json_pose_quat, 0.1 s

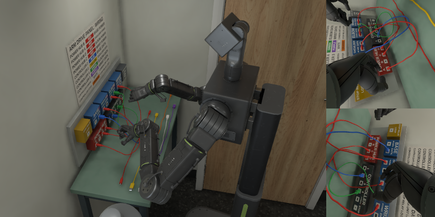R 550 -131 1073, 59 -42 -69, 58 82 0, 10, tips 15 24 91, 15 55 92, 6 37 62, -8 33 56, -18 33 50. L 506 120 1007, 56 46 -69, -64 77 -1, 9, tips 14 -24 90, 14 -55 92, 5 -36 62, -8 -34 55, -18 -33 50. Base. Camera -73 1001 1975, 30 -74 -60, -93 -38 0
{"right": {"position": [0.550, -0.131, 1.073], "rotation": [0.377, 0.278, 0.875, -0.122], "gripper": 0.010, "thumb": [0.015, 0.024, 0.091], "index": [0.015, 0.055, 0.092], "middle": [0.006, 0.037, 0.062], "ring": [-0.008, 0.033, 0.056], "little": [-0.018, 0.033, 0.050]}, "left": {"position": [0.506, 0.120, 1.007], "rotation": [0.373, -0.314, 0.863, 0.132], "gripper": 0.009, "thumb": [0.014, -0.024, 0.090], "index": [0.014, -0.055, 0.092], "middle": [0.005, -0.036, 0.062], "ring": [-0.008, -0.034, 0.055], "little": [-0.018, -0.033, 0.050]}, "base": [0.000, 0.000, 0.000]}

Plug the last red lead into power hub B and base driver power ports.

{"right": {"position": [0.547, -0.175, 1.049], "rotation": [0.377, 0.305, 0.865, -0.134], "thumb": [0.015, 0.023, 0.091], "middle": [0.006, 0.037, 0.061]}, "left": {"position": [0.489, 0.148, 0.999], "rotation": [0.367, -0.364, 0.841, 0.158], "middle": [0.005, -0.037, 0.063]}, "base": [0.000, 0.000, -0.001]}
